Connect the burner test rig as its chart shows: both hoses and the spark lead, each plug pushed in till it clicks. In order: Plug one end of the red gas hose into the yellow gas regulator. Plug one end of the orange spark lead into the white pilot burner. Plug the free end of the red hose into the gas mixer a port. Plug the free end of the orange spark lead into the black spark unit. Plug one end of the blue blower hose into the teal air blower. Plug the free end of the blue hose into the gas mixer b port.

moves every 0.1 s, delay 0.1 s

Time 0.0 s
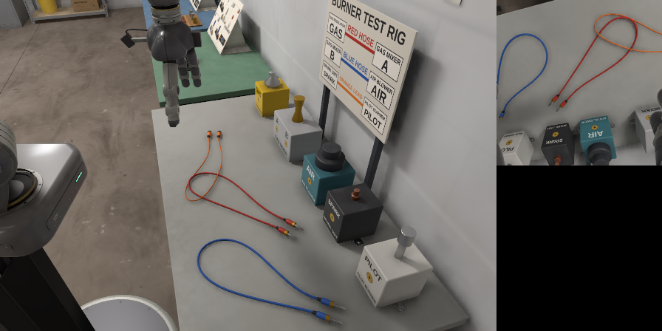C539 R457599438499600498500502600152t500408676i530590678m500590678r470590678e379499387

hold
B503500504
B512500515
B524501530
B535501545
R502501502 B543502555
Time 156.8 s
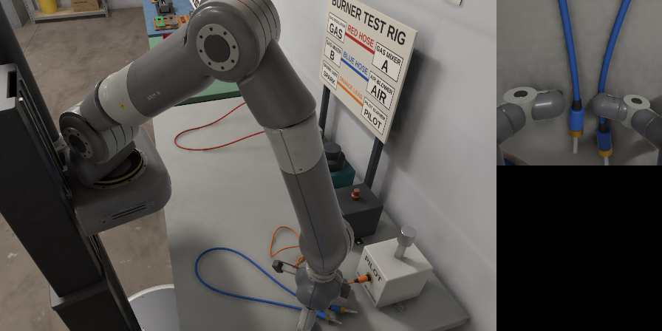C539 R534699357500600502543498590023t500476658i530623659m500522660r470616664e495539369

Rm500500501r500508492
Rr500507494
Rr500504496
hold
Rr500504497
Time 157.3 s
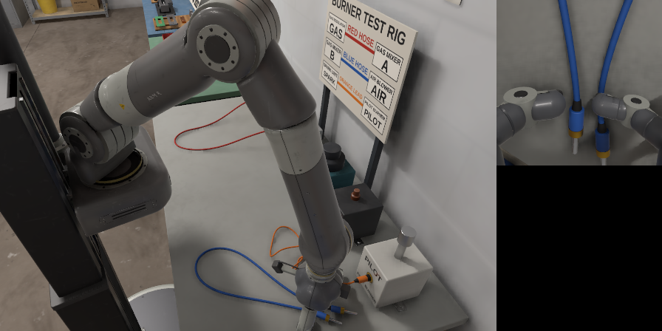C539 R534699357500600502543498590022t500476658i530623659m500522660r470621660e495539370

Rr500503497
Rr500504496
hold
Rt500505500i500502498m500495500r500501499
R501500499
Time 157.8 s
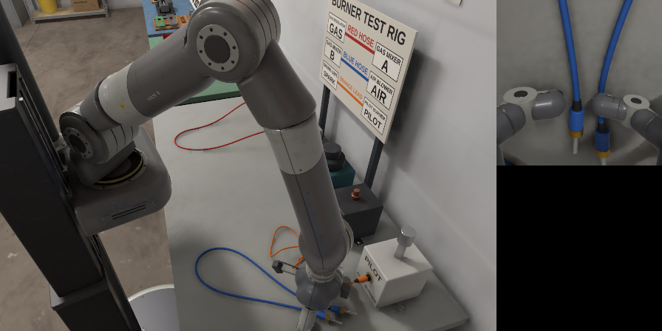C539 R534699357500600502543498590021t500476658i530623659m500521660r470625657e495539370

R502500499m500495500
Rt500504500m500495500
Rm500495500
Rt500503500m500495500
Rt500504500m500495500
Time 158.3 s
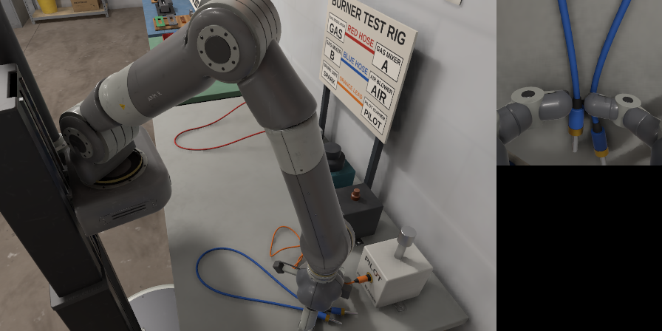C539 R535699357500600502543498590008t500482658i530622659m500513660r470624657e495539370

Rt500504500m500495500
Rt500504500m500495500
Rt500504500m500495500
Rt500501499m500498499
Rt500504497i500500499m500493496r500496504
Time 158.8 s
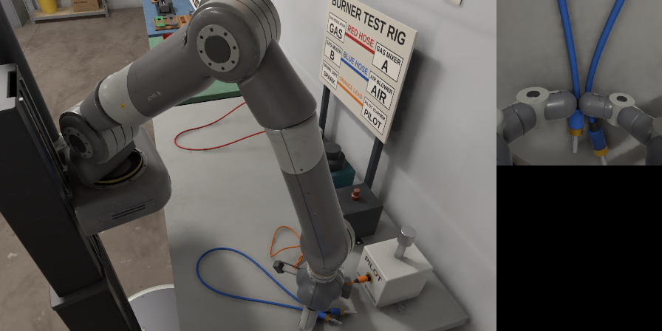C539 R535698357500600502543498590001t500485659i530622659m500510661r470624657e495539370

Rt500506496i500496503m500490494r500493506
R499497500t500511494i500495504m500483490r500493506
R499489499t500516489i500496503m500474482r500492506
R498478499t500519487i500497502m500471478r500492506
R496468501i500497502m500471477r500492506
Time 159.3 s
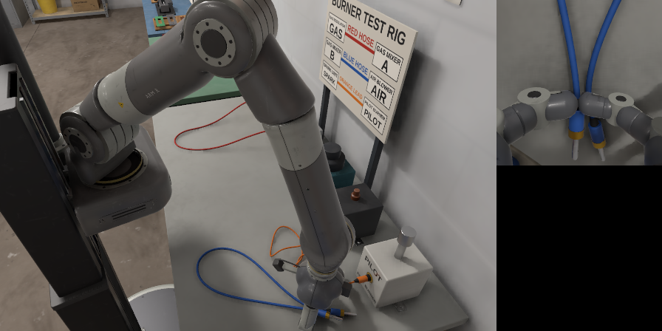C539 R534694356500600502543498590000t500486658i530611668m500509661r470615665e493535371

R492462506500498500500t500519487i500498501m500470477r500492505
R485461514500496500500r500492505
R479467524500494500500i500502499r500492505
R473481534500491500500r500492505
R470492540500489500500
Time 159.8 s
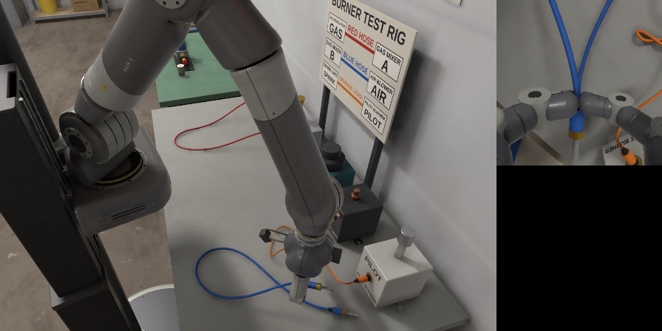C539 R525676367501600502534498594000t500487658i530606672m500509661r470603673e479519379

R469496541500489501500
R471497541500489501500
R476498543500489500500
R480498546500489500500
R483499548500489500500
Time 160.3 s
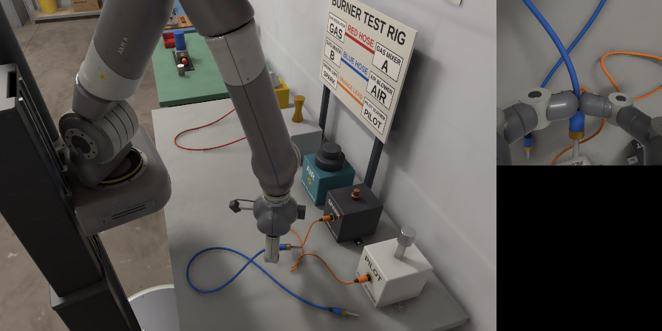C539 R511674391501600501513499599000t500487658i530607671m500509661r470599675e473512391

R487500550499489500500
R493501550499489500500
R497502551500490501500
R498504552500490501500
R500504552500490500500
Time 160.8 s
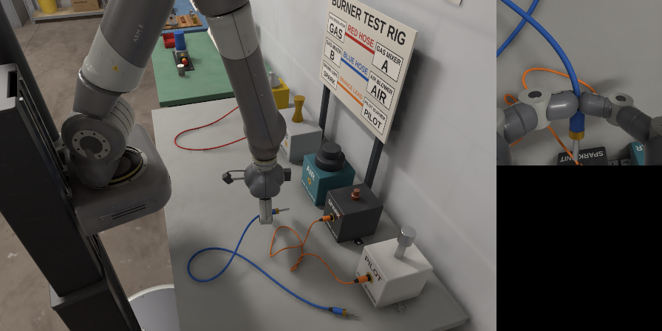C539 R508675419501600500493500600000t500487658i530607671m500509661r470599675e474512409

R502503552500490499500
R506504549500491499500
R513508547500490500500e507513532
R520515540500490500500e515519529
R528521528500492499500e524524518
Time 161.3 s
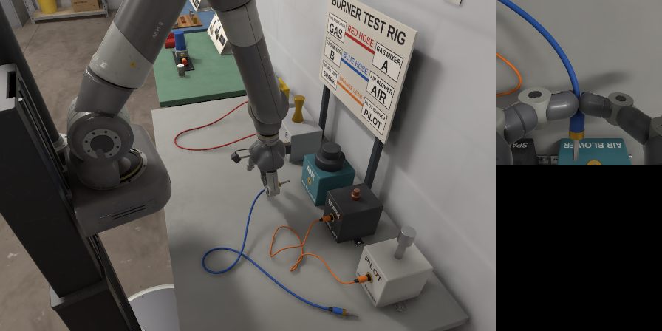C539 R514680445501600498474502596000t500487658i530607671m500509661r470599675e478519426

R530522516500494499500
R525519508501496500500
R516512505501497500500
R507505502
hold
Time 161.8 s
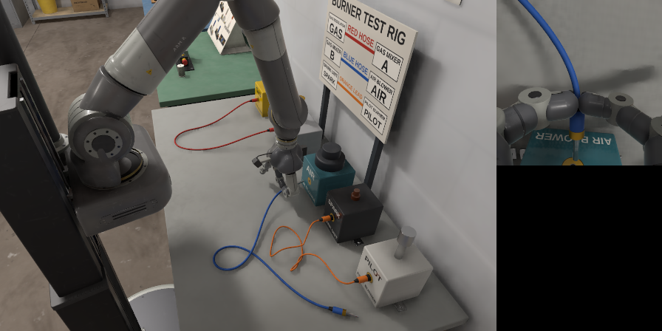C539 R525688450501600499466502594000t500487658i530607671m500509661r470599675e488528429

hold
hold
R502500500
R504500500
R505500501500501500500
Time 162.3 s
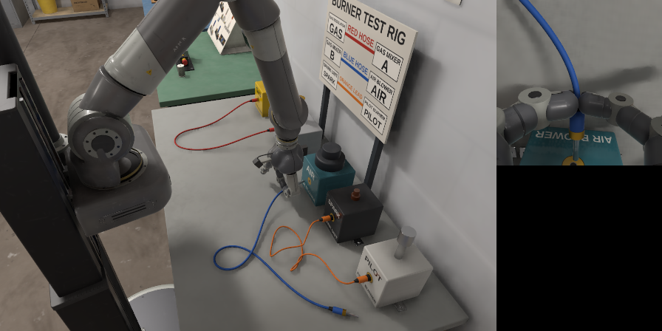C539 R526688450502600499467502594000t500487658i530607671m500509661r470599675e489529429

R505500502
R505500502
R505500501
R505499501
R504498502
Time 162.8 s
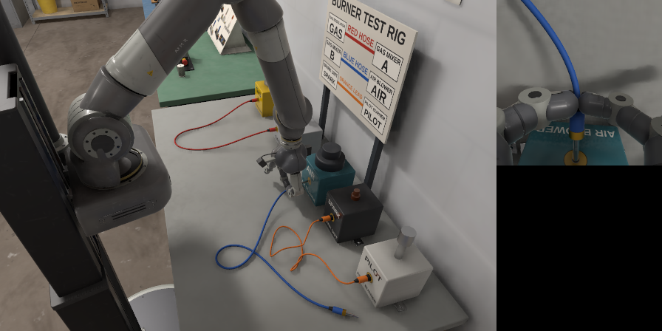C539 R529688451502600499467502595000t500487658i530607671m500509661r470599675e490530429

R502497503
R501496502
R502494502
R503494503
R504494503
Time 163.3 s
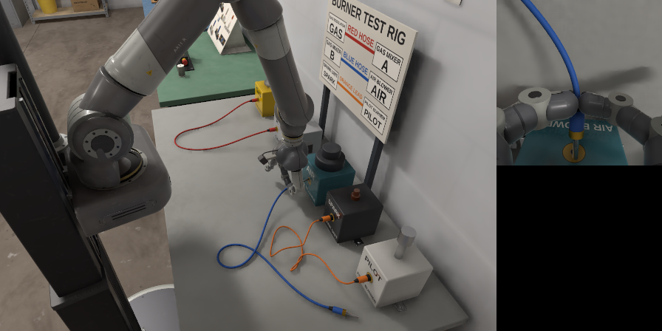C539 R529686452501600499468502595000t500487658i530607671m500509661r470599675e489529429

R505495503
R508497503
R510499503
R512499504
R514499505
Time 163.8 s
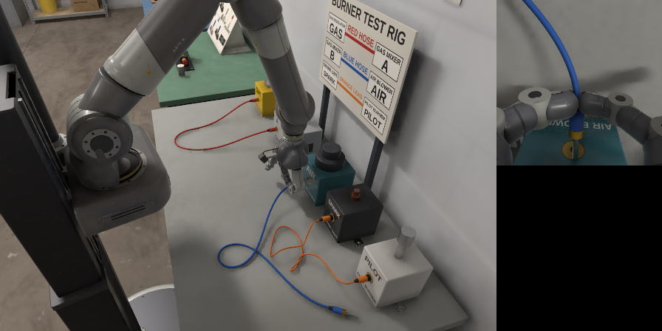C539 R529686452500600498468502595000t500487658i530607671m500509661r470599675e489529429

R516497505
R518496506
R520496507
R522495507
R501501501500500500500t500520486i500501499m500469476r500500499
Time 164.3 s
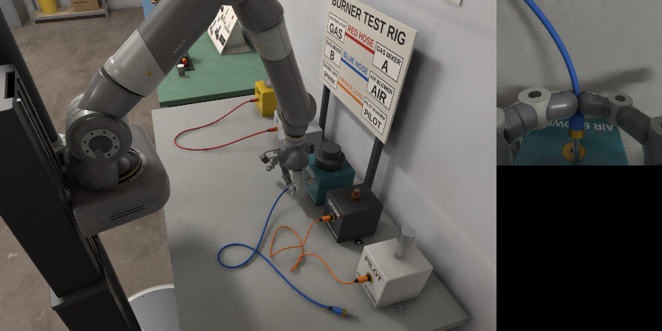C539 R530687452500600498468502595000t500486659i530607671m500509661r470599675e490530429

hold
R502500501r500499500
Rt500520486r500496501
hold
hold
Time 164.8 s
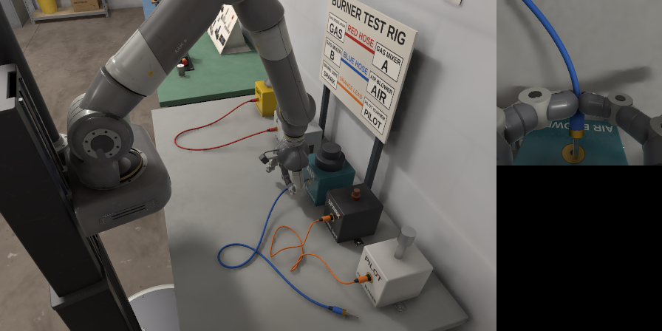C539 R529687452500600498468502595000t500487659i530604673m500509662r470595676e490530429

R501499500
R499499499
R497500499
R496500499
R497500499
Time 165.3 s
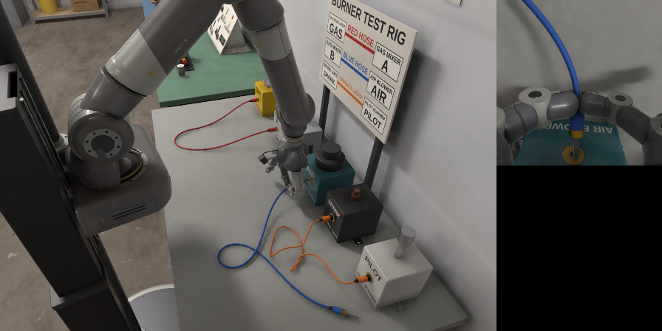C539 R528687452500600498468502595000t500487659i530604673m500509662r470594676e489529429

hold
hold
hold
R500501499
R500503498
R500503498
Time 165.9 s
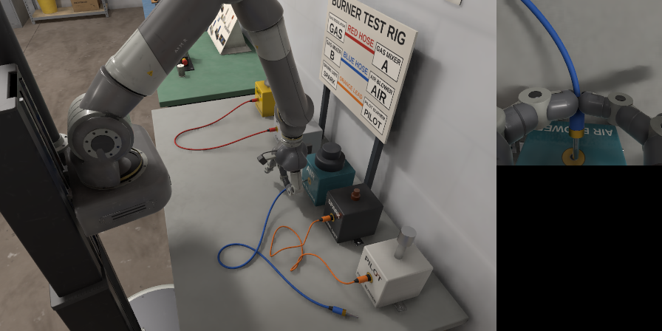C539 R528688451500600498468502595000t500487659i530604673m500509662r470594676e490530429

R499503498
hold
hold
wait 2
R501500501
R502500501
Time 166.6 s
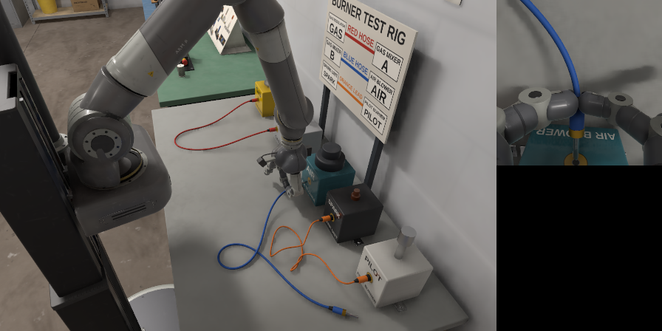C539 R528688451500600498468502595000t500487659i530604673m500509662r470594676e490530429

R504500501
R505500501
R505500502
R504498502
R502496501
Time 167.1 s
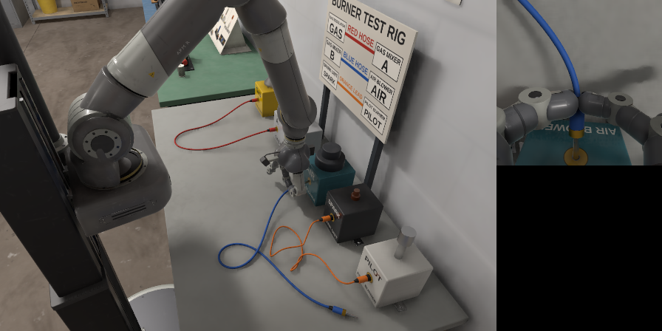C539 R530688452500600498468502595000t500487659i530604673m500509662r470594676e491531429

R501495501
R501494502
R502493502
R502493502
R502493502
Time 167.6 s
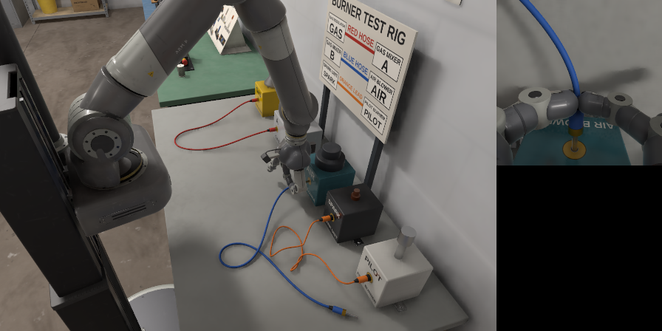C539 R530686452499600498468502595000t500486659i530604673m500509662r470594676e490530428

R505495502
R506498502
R506500502
R507500502
R508499502
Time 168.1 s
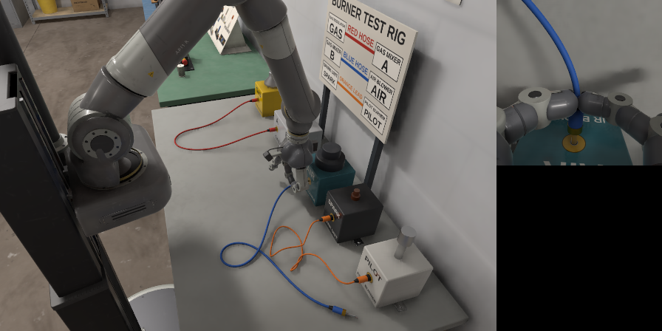C539 R533686453499600498468502595000t500486659i530604673m500509662r470594676e490530429

R508499502
R508498503
R511498503
R512499503
R513499504
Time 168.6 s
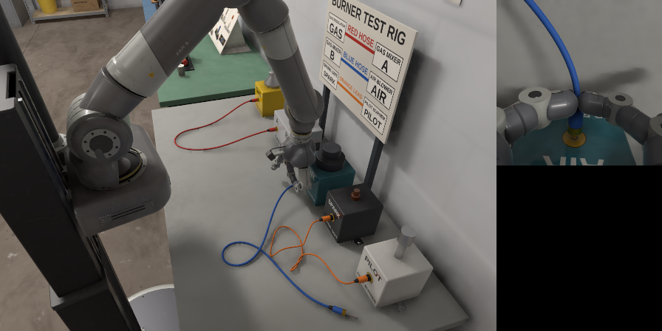C539 R534686453498600498468502595000t500486659i530604673m500509662r470594676e491531429

R515498505
R515499504
R514499504
R512499503
hold
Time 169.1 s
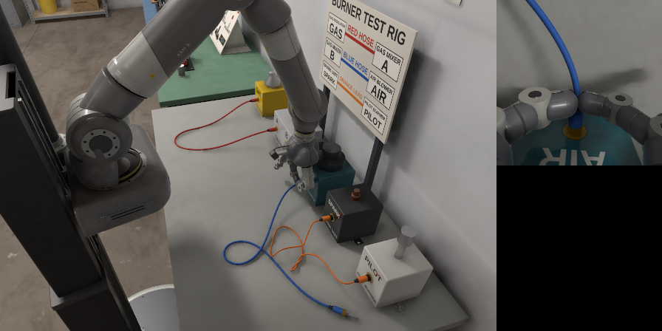C539 R536686454498600498468502595000t500486659i530604673m500509662r470594676e492532429

R509499502
R506499502
R505499501
R503499501
hold
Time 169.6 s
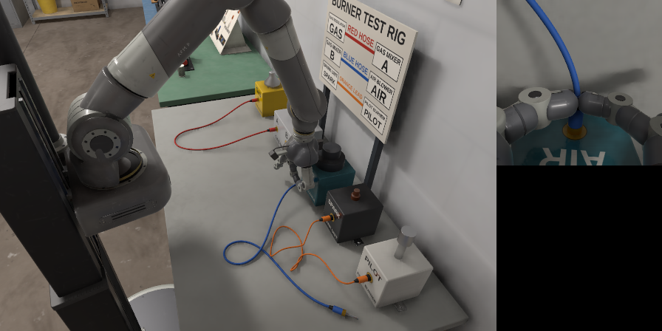C539 R536686454499600498468502595000t500486659i530604673m500509662r470594676e492532429

hold
R503499500i500506496m500470476r500501500
R502499500t500512491i500509494m500481485r500510496
R500498500t500498498i500517488m500501495r500519490
R499497500t500490499i500514490m500512498r500522487
R496495499t500489499i500509493m500514499r500518488
R492492497i500505496r500512490
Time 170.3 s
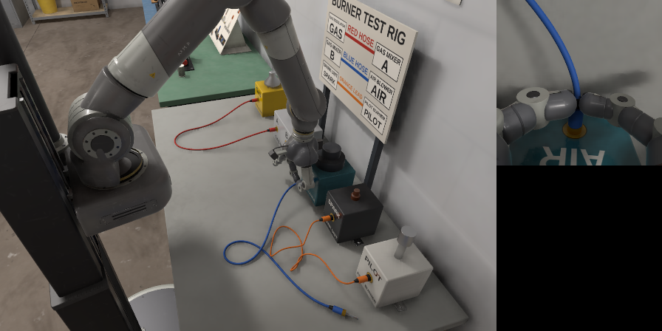C539 R536685454500600498468502595009t500482658i530617664m500514659r470615665e491530428

R486488495t500496500i500506494m500505501r500507494
R481484492i500506495
R478480481500502500500i500504496m500499500
R480478470500504501500i500505496
R487485459500506501500
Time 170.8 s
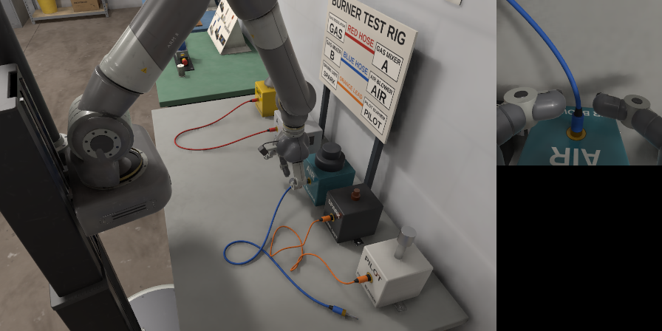C539 R526676448501600498470502595023t500476658i530622660m500522660r470624658e481520422

R494495451500508501500
R501499449499509501500i500501499
R506499449499509500500
R509499449500509500500
R511500449500509500500
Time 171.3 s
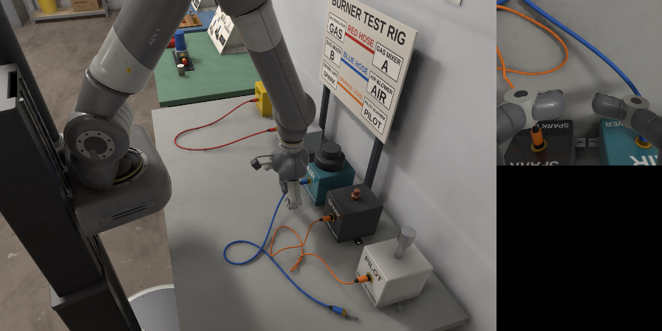C539 R525673421500600498485502599022t500476658i530625657m500522660r470625657e479516407

R510501449499510501500
R509501449499510501500e503502480
R509500449500509500500e503503479
R509501449500509500500
R511501451499509500500
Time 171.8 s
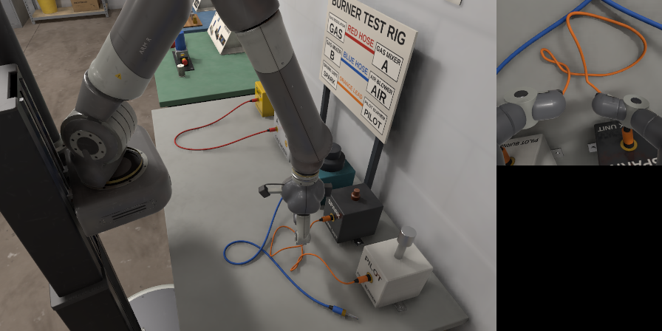C539 R530673392499600499503501600022t500476658i530625657m500522660r470625657e481518394

R513501453499509500500
R517502454500509499500
R520505456500509499500
R520515461501509500500
R519524469502508499500
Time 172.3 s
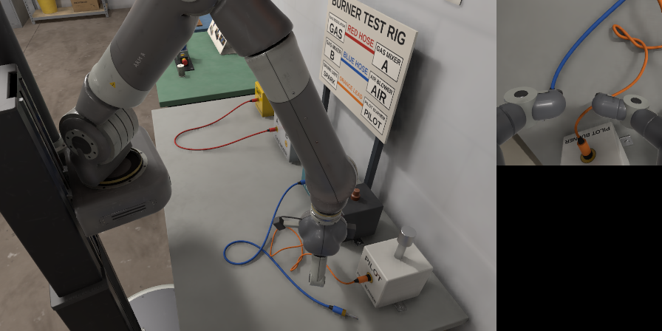C539 R538675367499600499521501598022t500476658i530625657m500522660r470625657e487525381

R517525480502506499500
R514520491501504499500
R508511498
R502503500
hold
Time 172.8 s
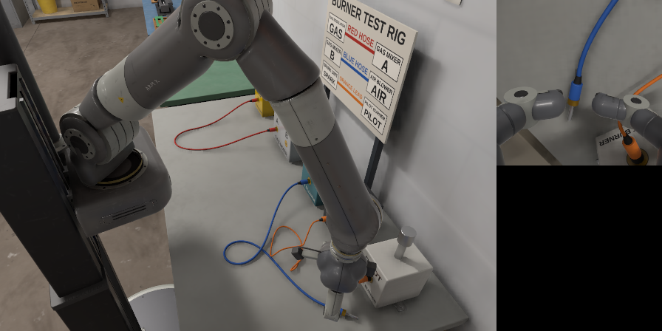C539 R545686359499600502529498596022t500476658i530625657m500522660r470625657e493534375

hold
R501510501
R502519502
R501524502
R500525502
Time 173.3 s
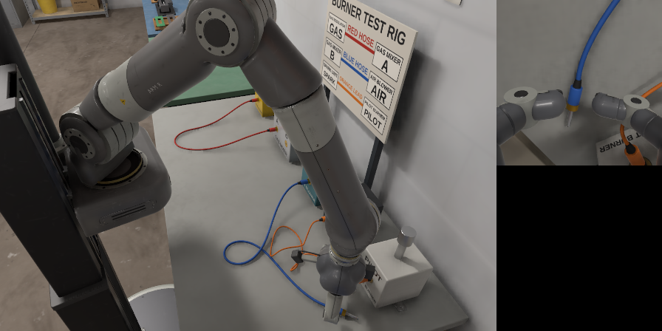C539 R545691359499600502529498596022t500476658i530625657m500522660r470625657e497538374

R499520501
R499514500
R499507500
R500502500
hold
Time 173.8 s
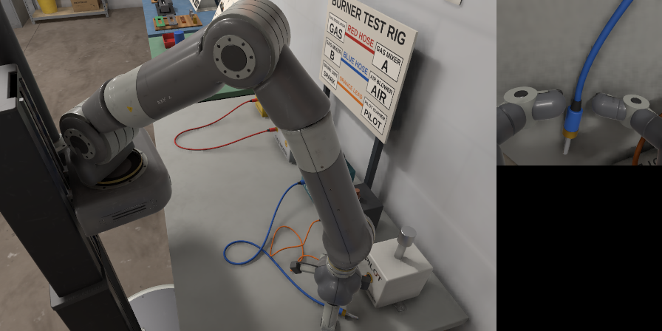C539 R545699360500600502529498596022t500476658i530625657m500522660r470625657e500543373

hold
Rt500504500m500496500
R501499499t500505500m500495500
Rt500505500m500495500
Rt500504500m500495500
Rt500503500m500495500
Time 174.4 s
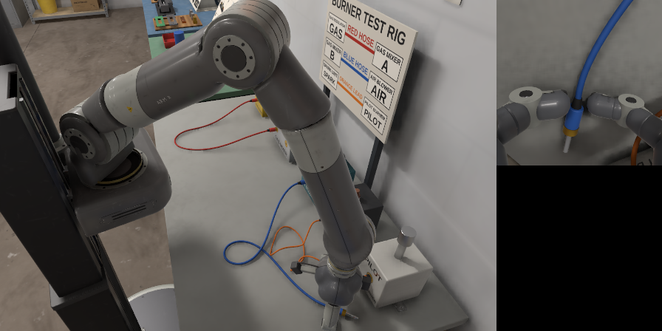C539 R545699359500600502529498596012t500481658i530625657m500516660r470625657e499543373

Rt500503500m500495500
Rt500504500m500495500
Rt500504500m500495500
Rt500501499m500498499
Rt500503498i500497503m500495497r500498502
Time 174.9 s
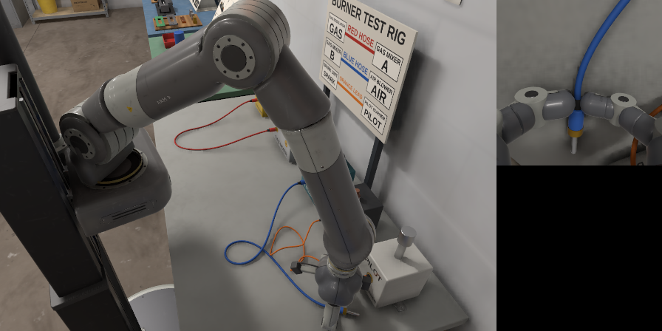C539 R545699359500600502529498596003t500484659i530625657m500511661r470625657e499543373

Ri500493506m500494497r500494505
Rt500503498i500493506r500492507
Ri500492506r500492507
Ri500492506r500492506
Ri500492506
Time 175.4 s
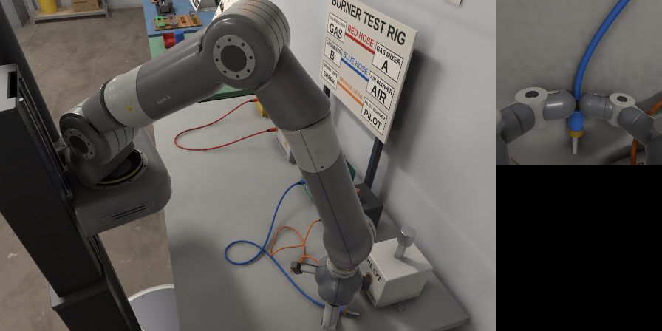C539 R545699359500600502529498596002t500484658i530615665m500510660r470615665e499543373

Ri500492505r500496503
Rt500503498i500493504r500495503
Ri500495503r500496503
Ri500494503r500499501
R499495499i500499501r500501499
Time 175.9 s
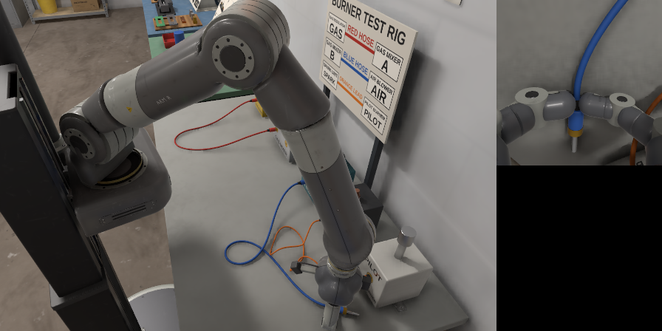C539 R545699359500600502529498596002t500484658i530609669m500510660r470611668e499543372

R498486499i500503498r500506496
R496475499i500506496r500507494
R494465500i500505496
R488460505500499500500i500503498
R481459511500497500500
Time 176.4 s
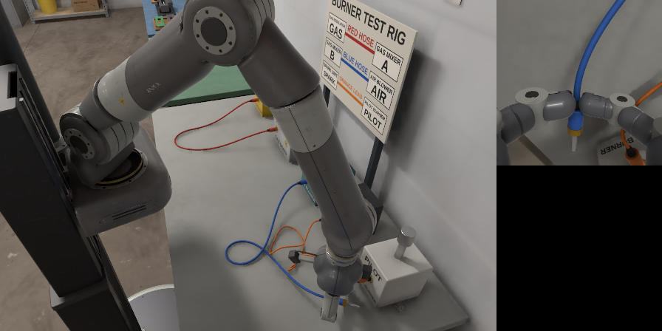C539 R542684360500600502528498596002t500484658i530613666m500510660r470613667e491531375

R473469520500495500500i500501499r500506495
R467483530500493500500i500501499
R464492534500492500500i500502499r500507495
R463494535500492500500
R464495536501492500500
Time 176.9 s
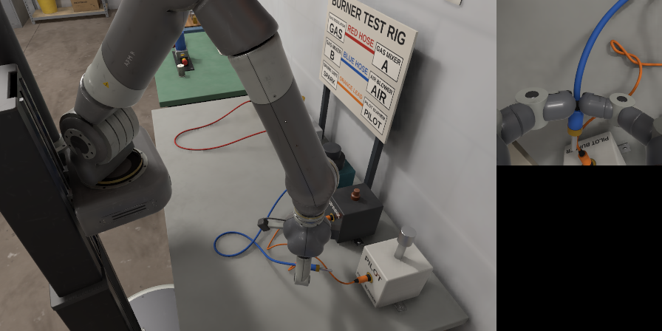C539 R524674376502600501516498599002t500485658i530616664m500510660r470618663e477517384

R467496539501493500500i500498501r500501499
R471498541501493500500i500499501
R474499543502493500500i500499501r500498501
R477499544504494500500e493494515
R480499546504494500500i500501499r500497502e494495514
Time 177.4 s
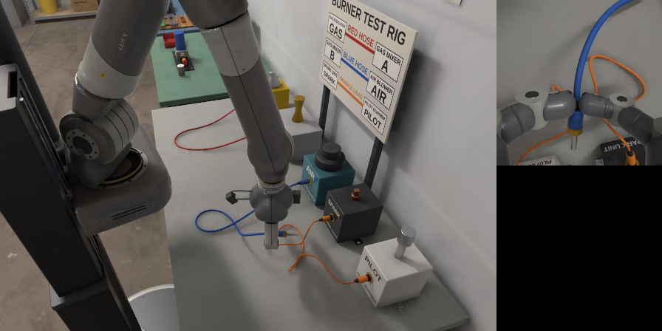C539 R509673399502600505502495600002t500485658i530615665m500510660r470617663e470511393

R483499547505495500500i500502498r500497502e497498510
R487500549506495500500e500500508
R490501549506495500500i500499500e505503506
R493503549506496500500
R495504549506496501500i500499501r500501500
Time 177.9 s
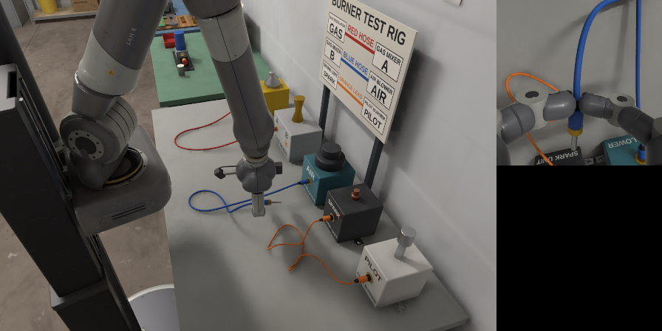C539 R503673427502599514493486599002t500485658i530615664m500510660r470614665e471511400

R496503549507496501500i500501500r500502499
R495503550507497500500i500501499
R493503551507496500500i500501499r500501499
R493502552507496501500
R495502551507496501500
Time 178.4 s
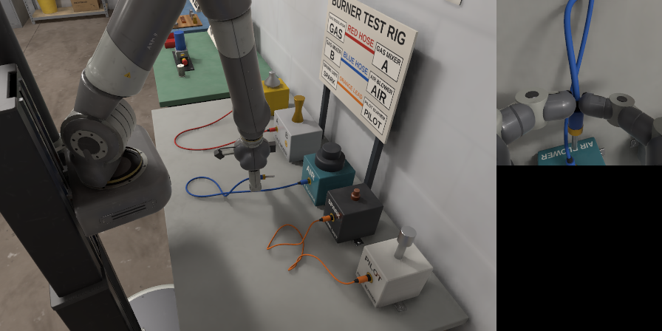C539 R500675455500597525486476596002t500485658i530616664m500510660r470616664e479516406

R496502550506496500500
R495501550506497500500
R495501550507497501500
R496502549507496501500
R500506547506495501500
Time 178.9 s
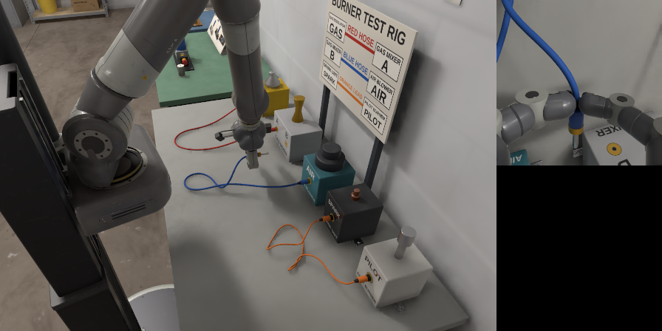C539 R497676483496594535480465591002t500485658i530617663m500510660r470617663e486522415

R506510546506495501500
R516516537505495501500
R527521524503494500500
R528521514501495500500
R522516508501497500500
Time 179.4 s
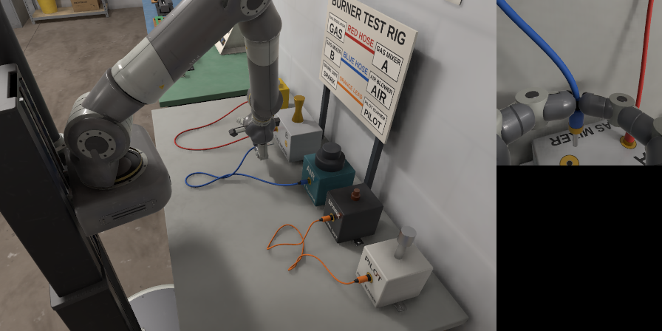C539 R507685501491591539471460587002t500485657i530617663m500510660r470617663e498537423

R513509503501498499500t500503499
R506503500
hold
Ri500499501r500498501
Ri500498502
